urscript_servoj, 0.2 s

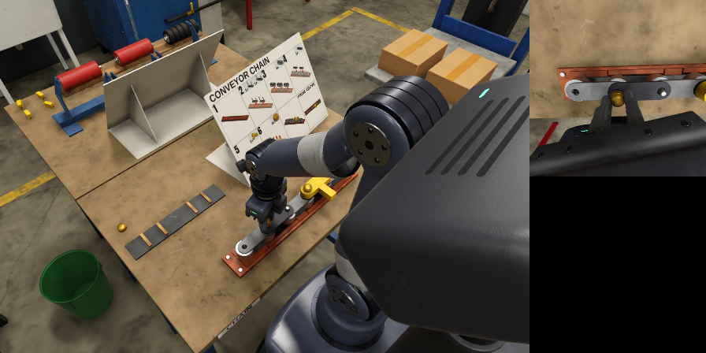R joints 3 12 120 0 48 -18, 334 -14 92, 0 0 -100, 25 -97 0, 23. Torso joints 505. Base. Camera -18 335 858, 46 -45 -77, -70 -71 0
servoj([0.0520, 0.2070, 2.0985, -0.0020, 0.8362, -0.3062])
rq_move(202)
set_torso([0.505])
set_base([0.000, 0.000, 0.0000])

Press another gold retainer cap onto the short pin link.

servoj([0.0533, 0.2276, 2.1101, -0.0020, 0.8033, -0.3072])
rq_move(255)
set_base([0.000, 0.000, 0.0001])
